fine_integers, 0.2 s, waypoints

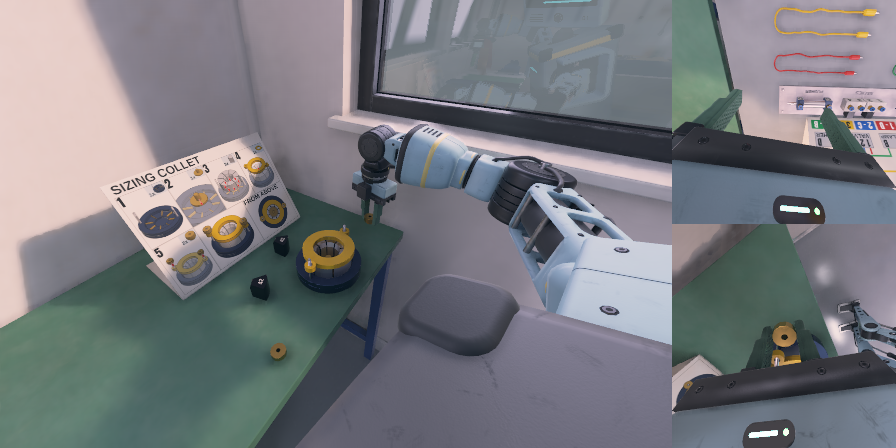R 504 -542 110, 0 0 -100, -100 8 0, 31. L 408 581 306, 0 0 -100, 0 100 0, 110. Base. Head -45 38. Camera 158 -61 541, 56 -56 -62, -71 -71 0
50359,-54215,10983,21270,-23097,-47,3073,40767,58054,30634,13,-31414,-8,11000,0,0,0,-7854,6629

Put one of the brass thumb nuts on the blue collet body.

50481,-53952,11428,21269,-23107,-29,0,40756,58062,30648,13,-31419,-2,11000,-2,-4,1,-7851,6629
